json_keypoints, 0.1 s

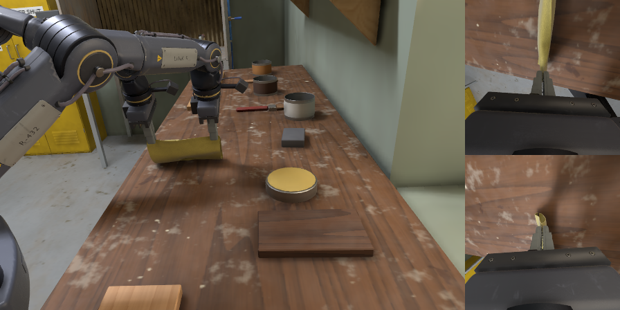R 675 -116 93, 17 17 -97, -68 -69 -24, 2. L 551 3 93, 17 19 -97, -68 -69 -25, 2. Camera 167 -779 430, 59 68 -44, 73 -68 -7
{"right": {"points": [653.9, -136.9, 209.1, 682.1, -108.5, 95.4, 667.1, -123.8, 90.0]}, "left": {"points": [530.1, -19.3, 208.7, 543.5, -4.7, 89.8, 558.4, 10.6, 95.5]}}

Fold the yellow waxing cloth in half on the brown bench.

{"right": {"points": [627.5, -163.5, 186.3, 654.4, -135.9, 72.2, 640.8, -149.8, 67.4]}, "left": {"points": [504.6, -45.5, 186.1, 518.5, -30.6, 67.4, 532.0, -16.7, 72.4]}}
